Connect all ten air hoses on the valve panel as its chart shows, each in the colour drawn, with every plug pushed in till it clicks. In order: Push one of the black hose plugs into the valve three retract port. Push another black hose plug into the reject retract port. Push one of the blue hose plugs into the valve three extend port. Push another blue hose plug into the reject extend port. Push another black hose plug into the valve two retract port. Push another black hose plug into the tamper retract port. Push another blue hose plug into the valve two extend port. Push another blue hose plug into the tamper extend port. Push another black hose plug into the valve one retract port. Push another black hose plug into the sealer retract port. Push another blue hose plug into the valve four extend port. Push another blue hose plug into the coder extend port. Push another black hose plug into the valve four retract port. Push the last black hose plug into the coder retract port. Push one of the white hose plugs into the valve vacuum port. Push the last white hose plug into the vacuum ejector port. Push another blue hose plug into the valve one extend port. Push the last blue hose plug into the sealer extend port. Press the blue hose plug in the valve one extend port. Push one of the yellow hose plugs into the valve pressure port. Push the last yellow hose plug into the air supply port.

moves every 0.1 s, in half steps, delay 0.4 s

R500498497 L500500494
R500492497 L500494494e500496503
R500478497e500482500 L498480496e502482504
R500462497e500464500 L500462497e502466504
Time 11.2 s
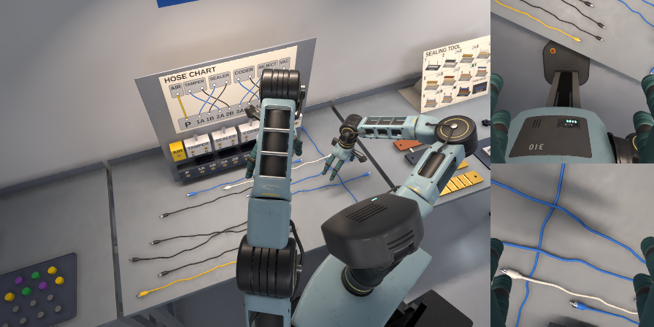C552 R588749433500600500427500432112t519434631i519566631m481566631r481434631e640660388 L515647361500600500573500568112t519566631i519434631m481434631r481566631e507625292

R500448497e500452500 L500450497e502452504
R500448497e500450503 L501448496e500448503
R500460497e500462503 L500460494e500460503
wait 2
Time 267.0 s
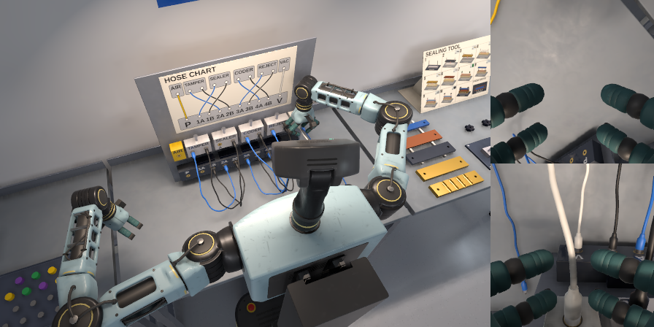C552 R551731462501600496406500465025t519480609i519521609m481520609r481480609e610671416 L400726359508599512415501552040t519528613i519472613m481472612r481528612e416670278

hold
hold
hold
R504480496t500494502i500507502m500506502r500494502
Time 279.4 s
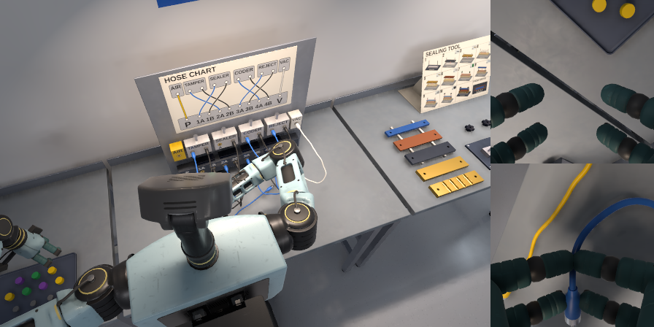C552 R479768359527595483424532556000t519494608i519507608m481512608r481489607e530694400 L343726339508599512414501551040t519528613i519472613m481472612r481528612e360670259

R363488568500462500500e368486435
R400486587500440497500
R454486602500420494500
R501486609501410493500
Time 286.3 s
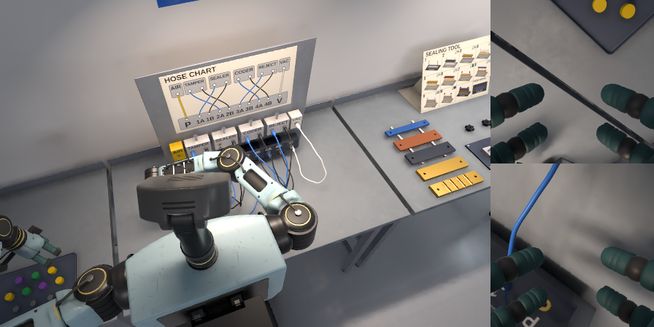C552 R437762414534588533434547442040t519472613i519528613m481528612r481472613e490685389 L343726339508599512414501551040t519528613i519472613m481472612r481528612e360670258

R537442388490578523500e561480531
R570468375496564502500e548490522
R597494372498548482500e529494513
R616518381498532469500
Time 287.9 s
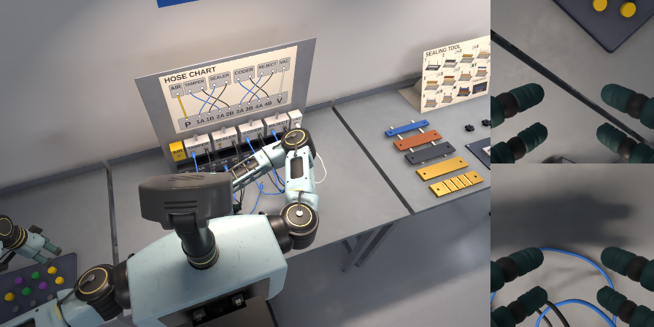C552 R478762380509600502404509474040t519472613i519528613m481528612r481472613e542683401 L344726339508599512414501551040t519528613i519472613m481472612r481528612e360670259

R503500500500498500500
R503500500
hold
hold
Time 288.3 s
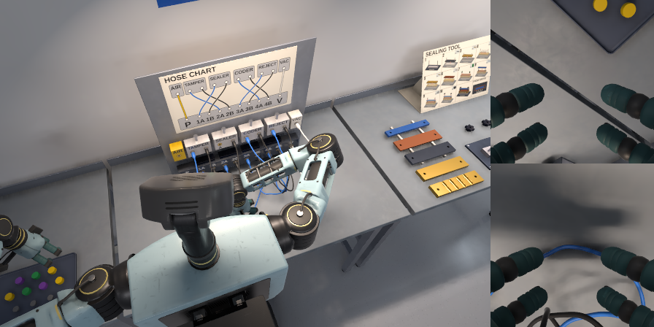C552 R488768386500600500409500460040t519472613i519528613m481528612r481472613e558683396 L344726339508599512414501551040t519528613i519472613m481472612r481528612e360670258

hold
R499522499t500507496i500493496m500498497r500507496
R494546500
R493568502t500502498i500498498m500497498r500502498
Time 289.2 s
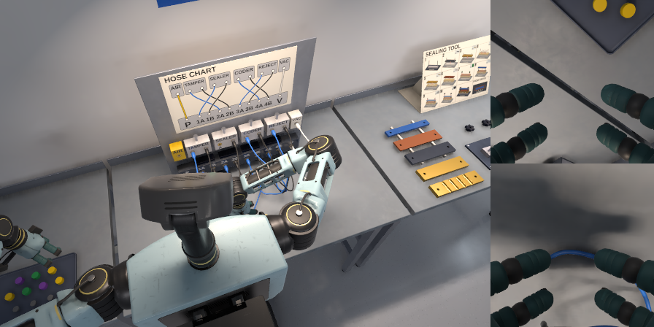C552 R488772387500600500409500459029t519478609i519523610m481526610r481477610e556686397 L344726339508599512414501551040t519528613i519472613m481472612r481528612e360670259

R568504451501510501500
R573500452500514500500
R577500459500520500500r500499501e577504451
R582500466499526499500e585504439
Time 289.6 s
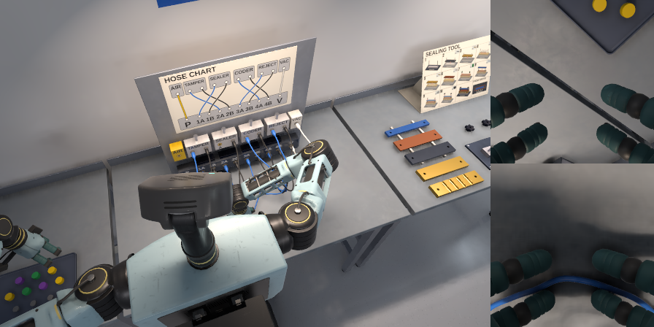C552 R490783385501600500408500460026t519479609i519521609m481523609r481479609e556690396 L343726339508599512414501551040t519528613i519472613m481472612r481528612e360670258

R588502477499532499500r500498501
R590500487500536500500r500499500
R591502498500538500500e582484418
R588500504500538500500e573482415
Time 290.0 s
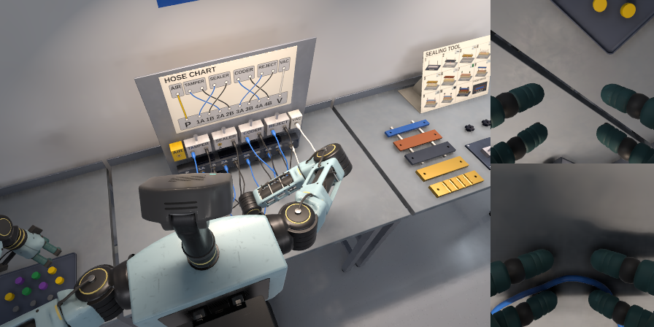C552 R499783379500600501406500465025t519480609i519521609m481521609r481480608e565690391 L343726339508599512414501551040t519528613i519472613m481472612r481528612e360671258

R590502511499536499500m500499499
R589500515500534497500m500499499
R586496518501534499500t500499500
R579488520501534499500
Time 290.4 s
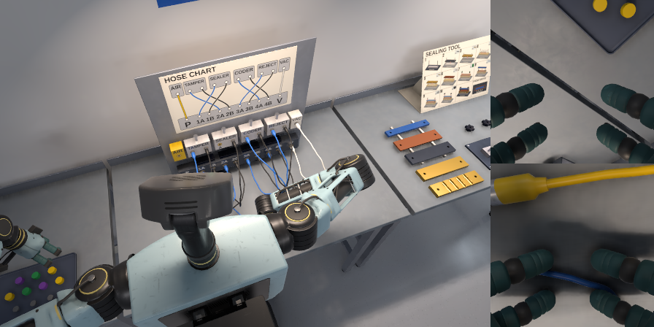C552 R512783375500600500402500482025t519479609i519521609m481522610r481479609e580689379 L344726339508599512414501551040t519528613i519472613m481472612r481528612e360670259

R562466521500534500500
R547444523500536500500
R540434531500550500500
R542436537501568499500
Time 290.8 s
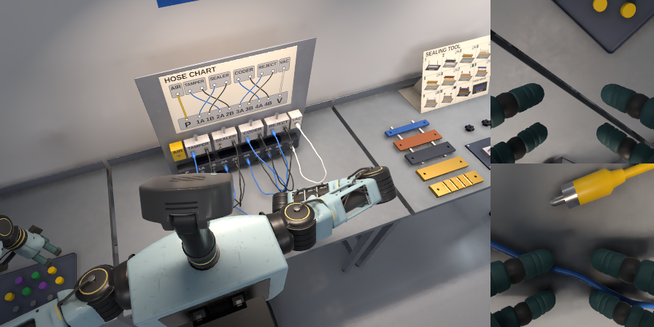C552 R527783378500600500400500504025t519479609i519521609m481521609r481479609e590685366 L344726339508599512414501551040t519528613i519472613m481472612r481528612e360670259

R542448540501576499500
R539458538500572500500
R527474527500552500500
hold
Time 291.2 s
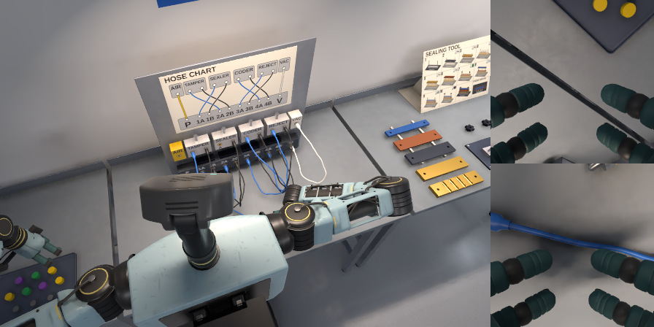C552 R536778381500600500402500521026t519479609i519521609m481521609r481479609e595680355 L344726339508599512414501551040t519528613i519472613m481472612r481528612e360670259

hold
hold
hold
hold
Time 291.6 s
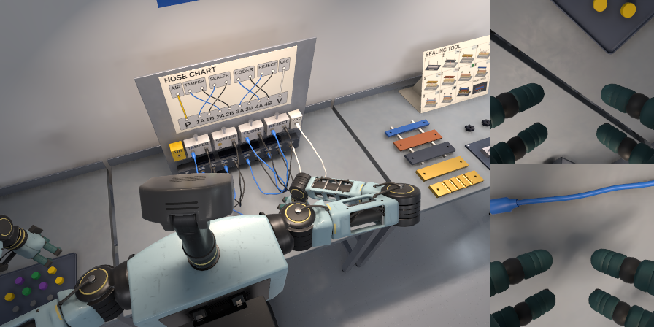C552 R542769387500600500417500556026t519479609i519521609m481521609r481479609e597678348 L344726339508599512414501551040t519528613i519472613m481472612r481528612e360670259

hold
hold
R499500499
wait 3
R501494496500520500500t500495501i500505501m500505501r500495501
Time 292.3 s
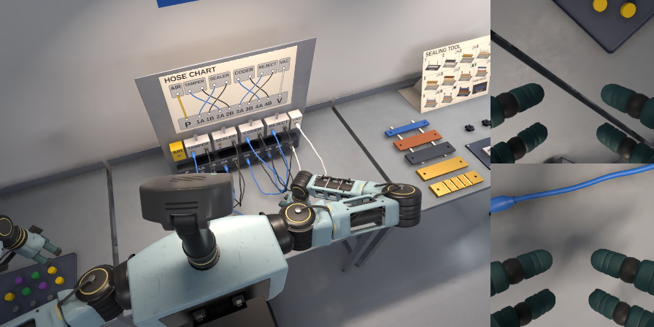C552 R543768388500600500422500563026t519479609i519521609m481521609r481479609e597678348 L344726339508599512414501551040t519528613i519472613m481472612r481528612e360670259

R501490493500542500500t500493504i500508504m500508504r500493504e501502484
R502484489499566501500m500507504e502504477
R501482487499578501500i500504502e504502477
R498480493499586501500e502502483
R496480499499588501500r500499500e501504490
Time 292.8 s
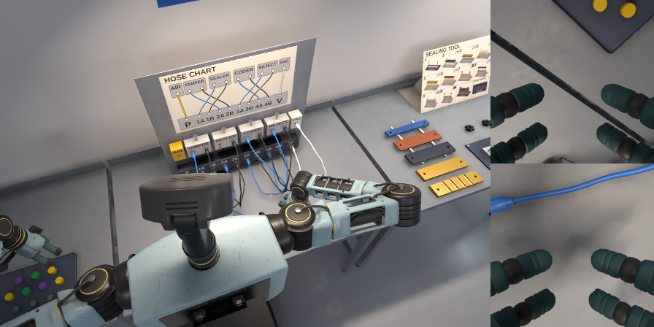C552 R543768388500600500423500564028t519478609i519522609m481521609r481478609e597678348 L344726339508599512414501551040t519528613i519472613m481472612r481528612e360670259

R493480507499590501500
R493482510499590501500
R492482509500590500500
R493484507501588501500
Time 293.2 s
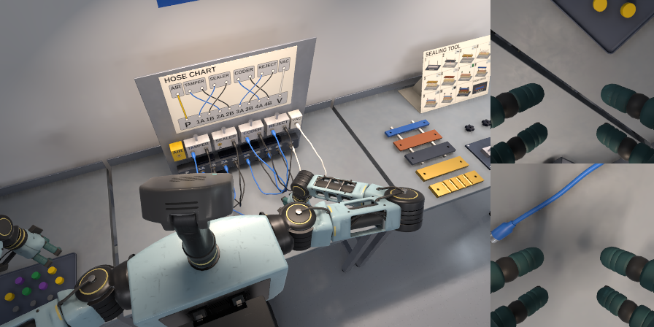C552 R543766387499600499453500588040t519472613i519528613m481528613r481472613e597678345 L344726339508599512414501551040t519528613i519472613m481472612r481528612e360670259

R496488502501580501500
R498492496501570501500
R500496494500548500500
hold
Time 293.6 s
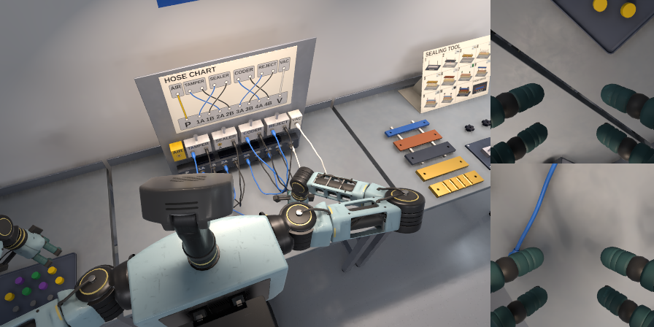C552 R541763388499600499501501600040t519472613i519528612m481528613r481471613e597678344 L344726339508599512414501551040t519528613i519472613m481472612r481528612e360671259

hold
hold
hold
hold
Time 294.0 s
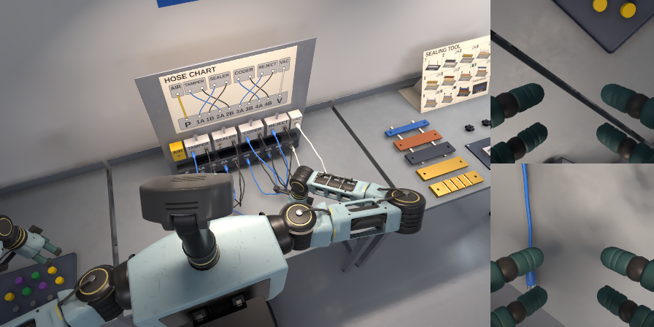C552 R541761388498600501538500593040t519472613i519528612m481528613r481472613e598678344 L344726339508599512414501551040t519528613i519472613m481472612r481528612e360671259

B496501500
B483502500
B468504499
R502496489501500501500 B459505499
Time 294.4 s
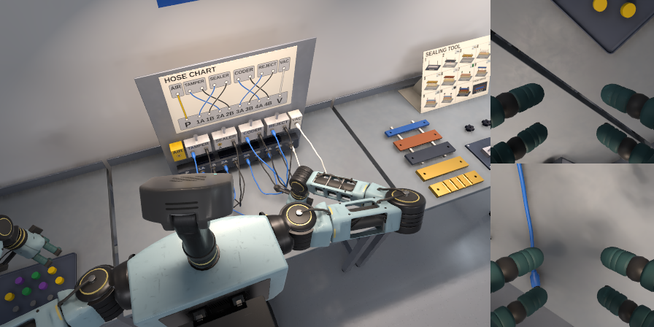C552 R541761388498600500544500590040t519472613i519528612m481528613r481472613e598678344 L344726339508599512414501551040t519528613i519472613m481472612r481528612e360671259

B461505499
B472504499
hold
hold
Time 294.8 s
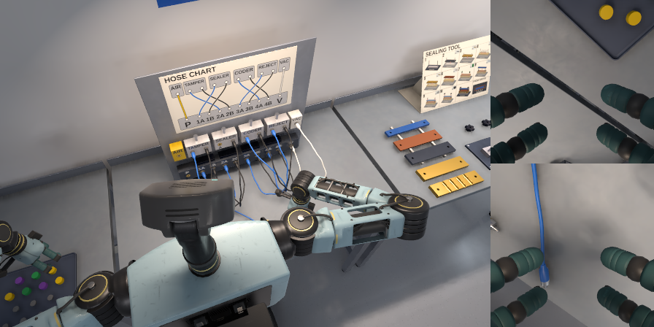C552 R542761381498600500544501590040t519472613i519528612m481528613r481472613e599678337 L345726332508599512414501552040t519528613i519472613m481472612r481528612e362671252

hold
R502502504
hold
hold
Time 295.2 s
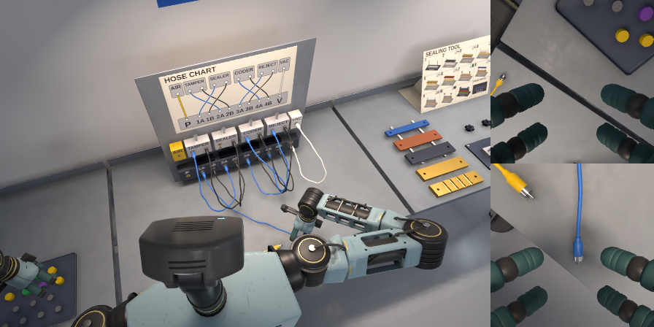C552 R545760368498600501545500589040t519472613i519528612m481528613r481472613e601678325 L348726320508599513414500552040t519528613i519472613m481472612r481528612e364671241

hold
hold
hold
hold
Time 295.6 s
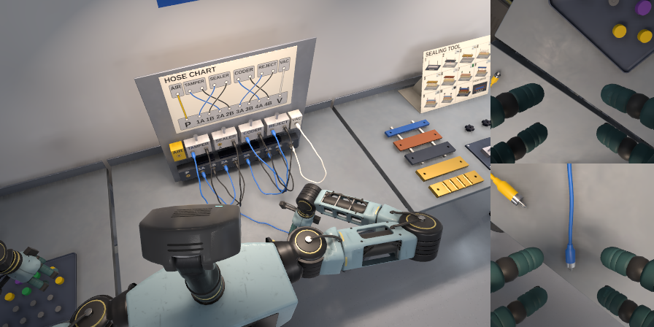C552 R544761371498600501545500589040t519472613i519528612m481528613r481472613e601678326 L347726322508599512414501552040t519528613i519472613m481472612r481528612e364671242

hold
hold
R501520496t500502497i500497497m500498497r500503497
R501544499
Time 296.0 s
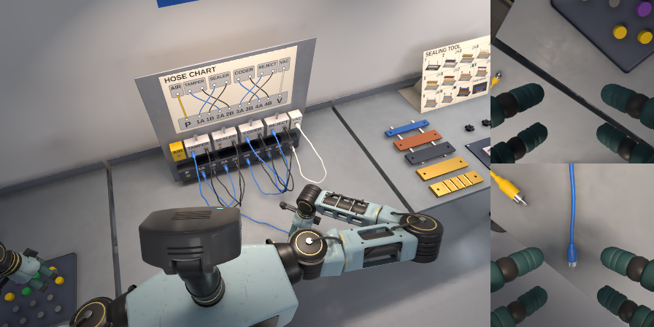C552 R544761371498600500545501589040t519472613i519528612m481528613r481472613e601678326 L347726322508599512414501552040t519528613i519472613m481472612r481528612e364671242

R501574499t500502497m500497497
R504592498t500504498i500496498m500497498r500503498
R503592497t500504499i500496499m500496499r500504499
R503580497t500505500i500495500m500496500
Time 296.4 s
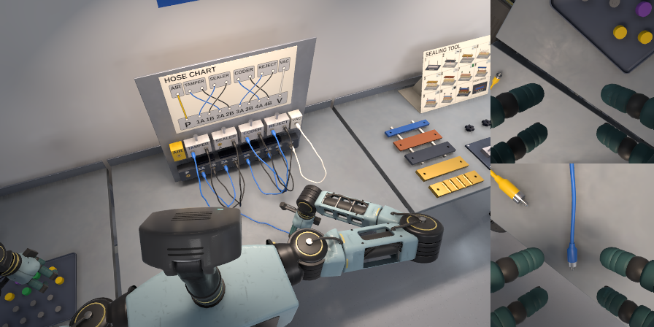C552 R544762370498600500545501590037t519473611i519527611m481527611r481473611e601678326 L347726322508599512414501552040t519528613i519472613m481472612r481528612e364671242

R501562496503502500500t500505500i500495500m500495500r500505500
R501548496t500505500i500495500m500495500r500505500
R500532497t500505500i500495500m500495500r500505500
Rt500505500i500495500m500495500r500505500
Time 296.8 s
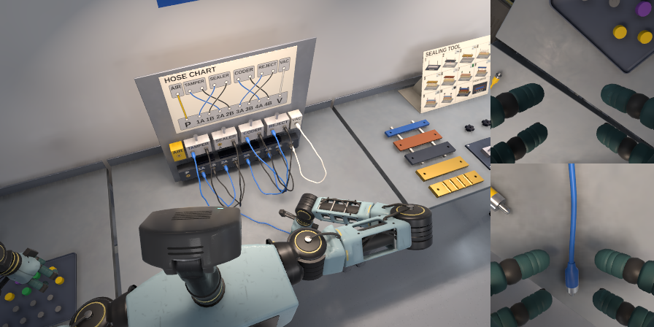C552 R545774370498600500545501589030t519477609i519523609m481524609r481476609e600680334 L347726322508599512414501552040t519528613i519472613m481472612r481528612e364671242

Rt500505500i500495500m500495500r500505500
Rt500505500i500495500m500496501r500504501
Rt500505500i500495500m500496501r500504501
Rt500504500i500496500m500501501r500499501
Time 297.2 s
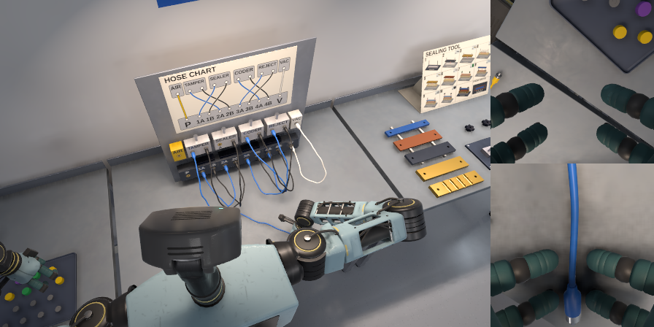C552 R545783370499600501545500589017t519484609i519517609m481517608r481482608e598681339 L347726322508599512414501552040t519528613i519472613m481472612r481528612e364671242

Rt500504500i500496500
Rt500504500i500496500
Rt500504501i500496501
Rt500500501i500500501
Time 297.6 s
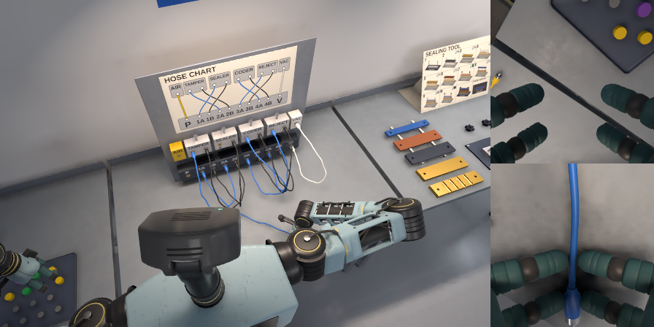C552 R544783370499600501545499589006t519489609i519512609m481513608r481486608e598681340 L347726322508599512414501552040t519528613i519472613m481472612r481528612e364671242

Rt500503498i500495497m500495498r500505498
Rt500506495i500490492m500490494r500510494
R504494498t500508493i500487489m500487491r500513491
R504472498i500487490m500488492r500511492
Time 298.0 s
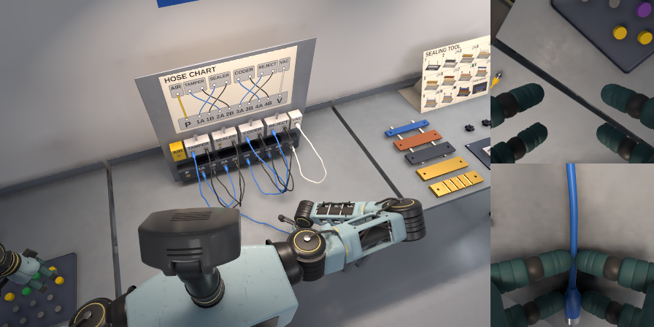C552 R544783370498600501545499589001t519493609i519509609m481514608r481486608e598681339 L347726322508599512414501552040t519528613i519472613m481472612r481528612e364671242

R494444497501490499500r500511493
R477422496504474498500i500488491
R454416507508452497500
R431422526511432497500
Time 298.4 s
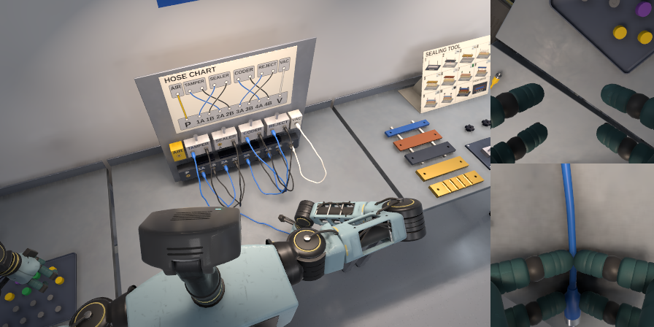C552 R545783370498600501545500589000t519493608i519508608m481512607r481488607e598681339 L347726322508599512414501552040t519528613i519472613m481472612r481528612e364671242

R421430542511416497500
R427432548510408498500
R443430543507406498500
R456426533503404500500
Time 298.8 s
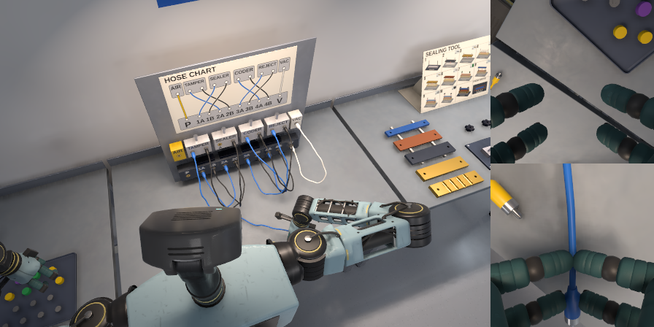C552 R541772370499600504531497595000t519493608i519508608m481512607r481488607e599680335 L347726322508599512414501552040t519528613i519472613m481472612r481528612e364671242

R466422529500404497500
R472422528497404497500
R471424536497404497500
R465430539499406499500
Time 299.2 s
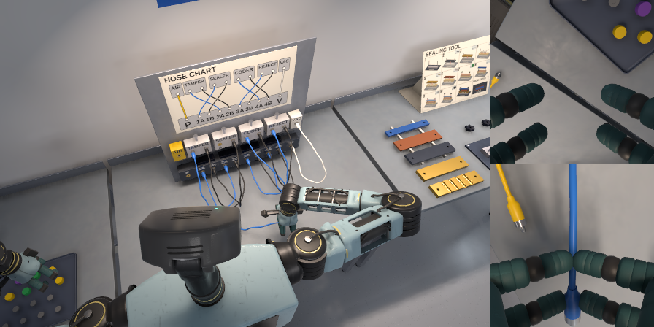C552 R529761378497600508482492598000t519493608i519508608m481512607r481488607e597680343 L347726322508599512414501552040t519528613i519472613m481472612r481528612e364671242

R458438535501404501500e477488547
R450450522503404506500e475486545
R437460505505406507500t500507495e473486548
R419470486505412510500e463488556
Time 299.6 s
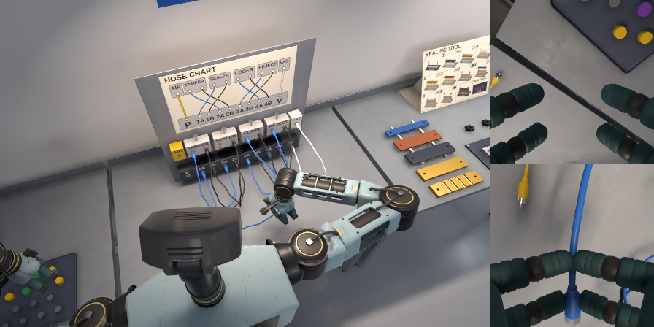C552 R525750382495600505440493580000t519493608i519507608m481512607r481488607e595679347 L347726322508599512414501552040t519528613i519472613m481472612r481528612e364671242

R400458485502432504500e439482577
R388432499500462492500e408466603
R391430528499478480500
R402462557500476476500
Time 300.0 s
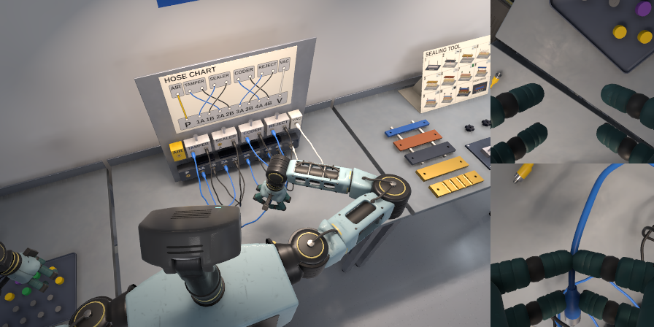C552 R515741386491600503406491533000t519494608i519507608m481512607r481488607e591678354 L347726322508599512414501552040t519528613i519472613m481472612r481528612e364670242

R415496588502462480500
R427510614504448490500
R433500634504444498500e402500546
R438480643503448506500e406492536
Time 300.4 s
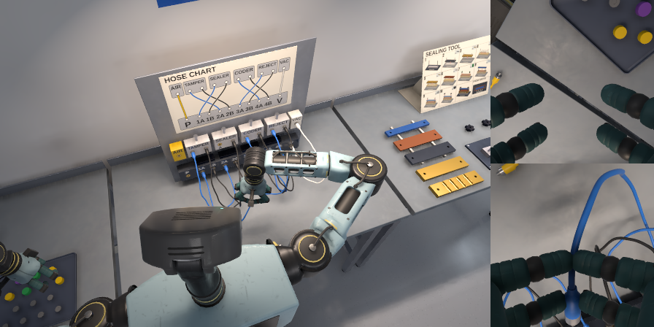C552 R499732387496600501401496509000t519494608i519507608m481512608r481488607e578673368 L347726322508599512414500552040t519528613i519472613m481472612r481528612e364671242

R442474639503458506500
R450484627503472506500
R460500607504482504500
R473514586
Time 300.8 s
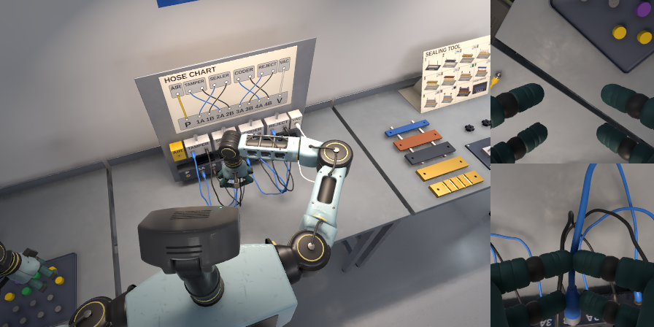C552 R486732405502600500401502483000t519494608i519507608m481512608r481488607e559672380 L347726322508599512414501552040t519528613i519472613m481472612r481528612e364671241

R485516562
R495514536
hold
hold
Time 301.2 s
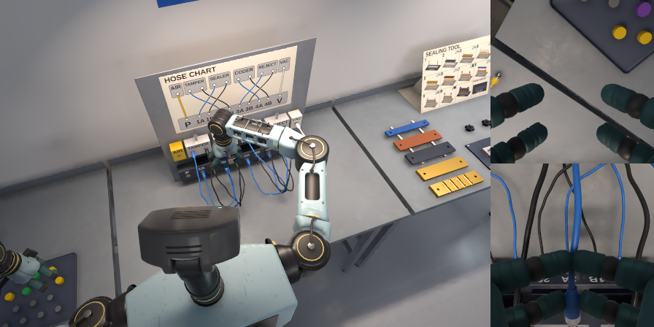C552 R477730425500600500406500467000t519494608i519507608m481512608r481488607e544672384 L347726322508599512414501552040t519528613i519472613m481472612r481528612e364671241

hold
hold
hold
hold
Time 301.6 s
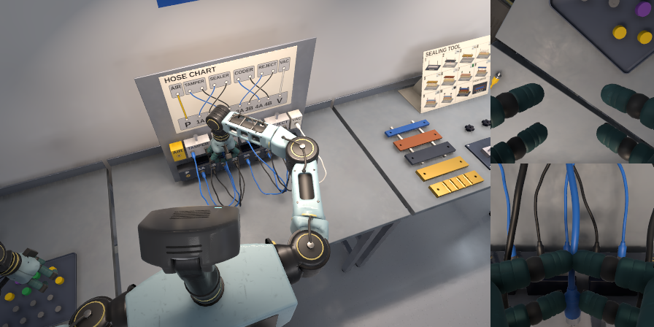C552 R475732431499600501406500466000t519494608i519507608m481512608r481488607e538673385 L347726322508599512414501552040t519528613i519472613m481472612r481528612e364671241

R504498498
R506498500
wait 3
R500500503
R498500509
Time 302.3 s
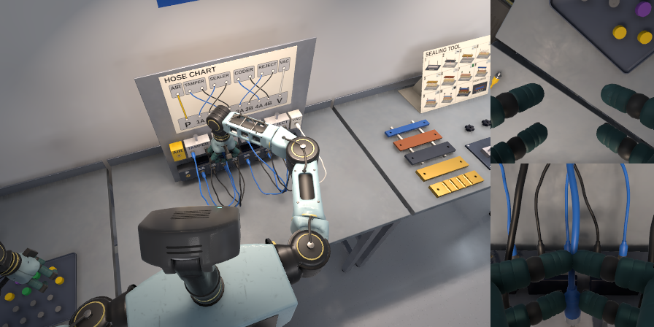C552 R475732431499600502406500466000t519494608i519507608m481512608r481488607e538673385 L347726322508599512414501552040t519528613i519472613m481472612r481528612e364671241

R495500514
R494500519
R494498522
R494498522
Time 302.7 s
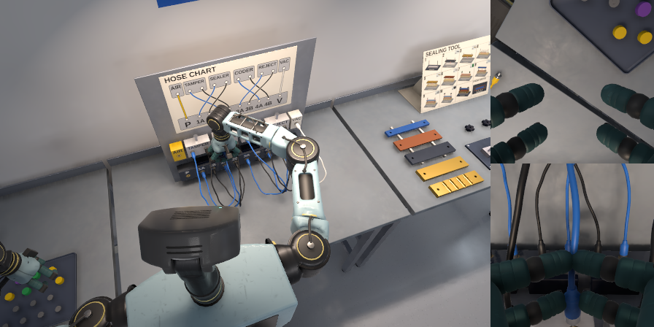C552 R475732431499600502406500466000t519494608i519507608m481512608r481488607e538673385 L347726322508599512414501552040t519528613i519472613m481472612r481528612e364671241

R495498520
R495498520
R494500522
R494500522
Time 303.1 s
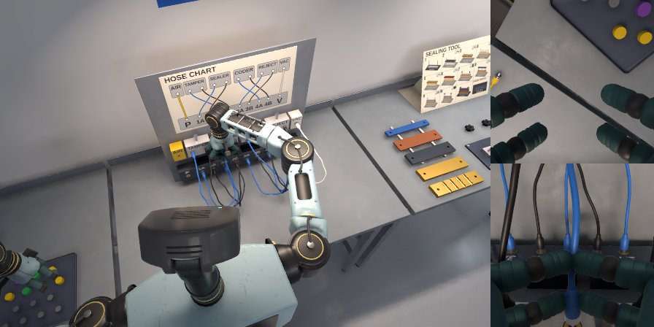C552 R474732434499600502406500466000t519494608i519507608m481512608r481488607e534674385 L347726322508599512414501552040t519528613i519472613m481472612r481528612e364671241

R495500520
R498502514r500511492
R502500504
R504500498
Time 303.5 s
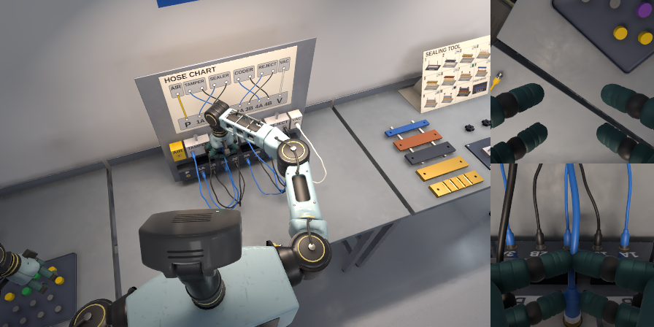C552 R473732436499600502406500466000t519494608i519507608m481512608r481488607e531674385 L347726321508599513414500552040t519528613i519472613m481472612r481528612e364671242

R504500498
hold
hold
hold
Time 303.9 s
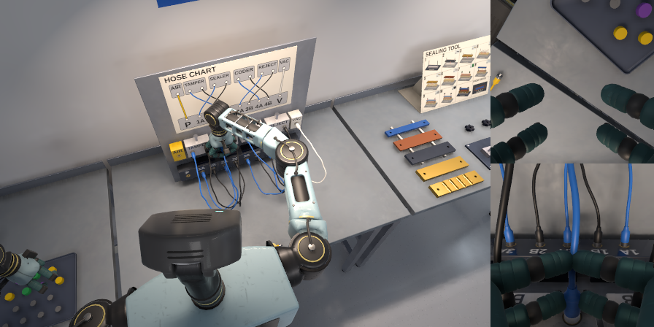C552 R473732437499600503406500466000t519494608i519507608m481512608r481488607e530675385 L347726321508599513414500552040t519528613i519472613m481472612r481528612e364671242

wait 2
Rt500505496i500491493m500490493r500510494
Rt500498499i500499497m500497497r500503497
Rt500489501i500509501m500505501r500495501
Rt500487502i500513502m500508502r500492502
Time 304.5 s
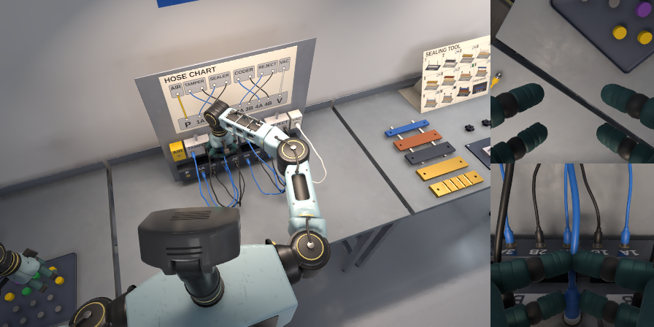C552 R473732437499600502406500466000t519494608i519507608m481512608r481488607e531674385 L347726322508599512414501552040t519528613i519472613m481472612r481528612e364671242

Rt500487502i500514502m500508502r500492502
Rt500494501i500508501m500506501
Rt500498500i500503500m500502500r500498500
Rt500501500
Ri500499500
hold
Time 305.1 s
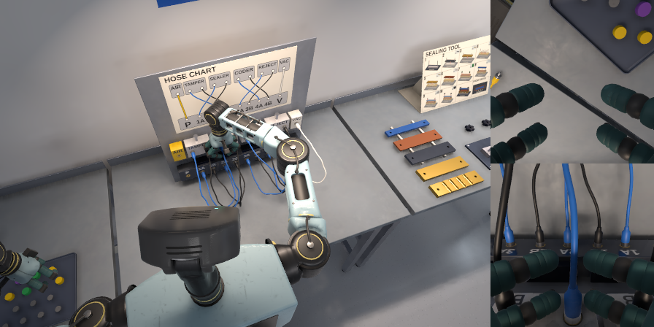C552 R473732437499600502406500466020t519481609i519518609m481518609r481482609e531674385 L347726322508599512414501552040t519528613i519472613m481472612r481528612e364671241

hold
R504482496t500492503i500508503m500508503r500492503 L512510516495494493500
R509466490e508478500 L522522539491486486500
R530452479500494500500i500507503r500493503 L536542570482474475500
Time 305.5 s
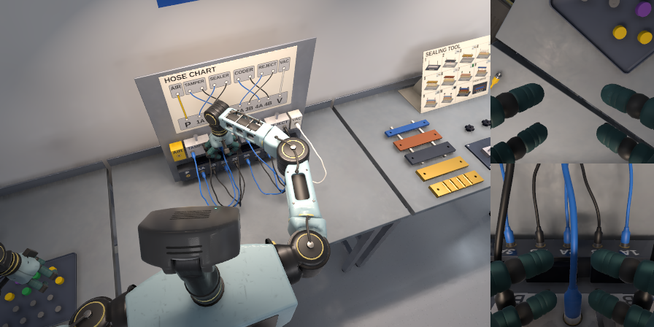C552 R473732437499600502406500466024t519480609i519520609m481520609r481480609e531674385 L347726322508599512414501552040t519528613i519472613m481472612r481528612e364671241

R559454467500486500500 L549560598477464466500
R595466454501476501500 L560572619475458456500
R626484444503468503500 L566578630476454452500
R644496436503464503500 L569580632480450447500
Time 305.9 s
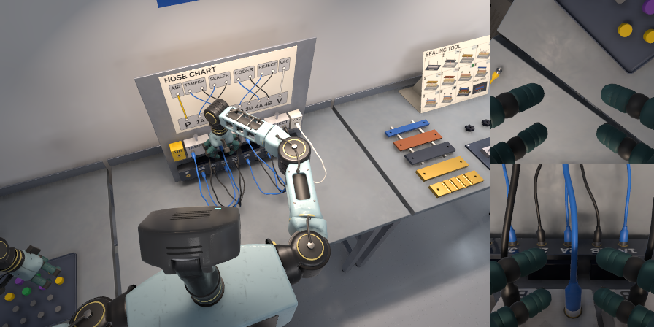C552 R473730436499600502406500466034t519474612i519525611m481525611r481475611e532673385 L348727324511599511413504549040t519528613i519472613m481472612r481528612e362671244

R651502431503462503500 L571582631483448444500
R651502431503460503500 L569584630489448444500
R649504430503460503500e636512412 L566584630493446442500
R649504433503460503500e624510402 L563584627499446445500
